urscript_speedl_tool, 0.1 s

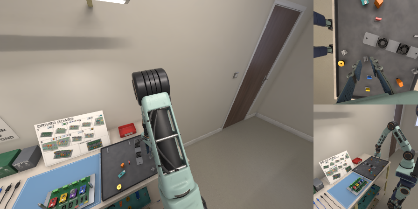R -49 677 471, 0 100 0, -73 0 68, 32. Base. Camera 741, 0 51 86, 100 0 0

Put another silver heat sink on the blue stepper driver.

speedl(in_tool([-0.001, 0.000, 0.090, 0.00, 0.00, 0.00]), a=5)
rq_move(196)
set_base([0.000, 0.000, 0.00])
